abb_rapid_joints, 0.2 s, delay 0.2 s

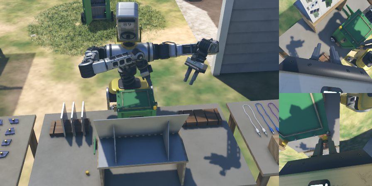R joints 105 8 -80 114 102 -76 19, 265 105 298, 0 34 -94, -100 0 0, 17. L joints 125 72 -93 101 -61 89 -20, 423 294 408, 29 -41 -86, -82 -57 0, 30. Torso joints 483. Base. Camera 1713 -99 1334, -79 8 -61, 10 100 0
T_ROB_R: MoveAbsJ [104.5,8.0,-79.9,114.3,101.6,-75.9,19.1], vmax, fine, tool0;
T_ROB_R: g_MoveTo 17.0;
T_ROB_L: MoveAbsJ [124.9,72.0,-92.5,100.7,-61.4,89.5,-19.6], vmax, fine, tool0;
T_ROB_L: g_MoveTo 29.8;
Set_torso [482.6];
Set_base [0.0,0.0,0.0];

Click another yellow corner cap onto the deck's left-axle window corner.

T_ROB_R: MoveAbsJ [103.9,5.8,-83.0,115.3,98.6,-72.6,21.8], vmax, fine, tool0;
T_ROB_R: g_MoveTo 7.0;
T_ROB_L: MoveAbsJ [124.9,72.1,-92.5,100.8,-61.4,89.5,-19.6], vmax, fine, tool0;
Set_base [-0.1,-0.1,0.0];
